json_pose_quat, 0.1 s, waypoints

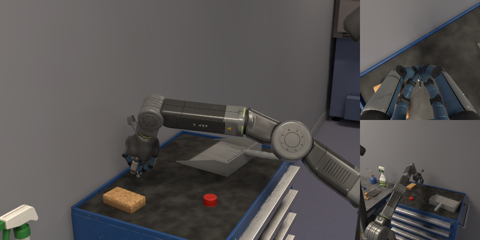R 531 538 66, 50 12 -86, -43 -83 -37, 2, tips 0 -8 146, 7 -1 146, 0 10 147, -10 -1 148. Camera -752 785 677, 90 -27 -33, -30 -95 -2
{"arm": {"position": [0.531, 0.538, 0.066], "rotation": [0.132, -0.927, 0.265, -0.233], "gripper": 0.002, "thumb": [0.000, -0.008, 0.146], "index": [0.007, -0.001, 0.146], "middle": [0.000, 0.010, 0.147], "ring": [-0.010, -0.001, 0.148]}}

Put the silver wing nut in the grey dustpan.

{"arm": {"rotation": [0.132, -0.926, 0.264, -0.233], "gripper": 0.000, "thumb": [0.000, -0.003, 0.144], "index": [0.000, 0.000, 0.143], "middle": [0.000, 0.000, 0.142], "ring": [0.001, -0.001, 0.142]}}
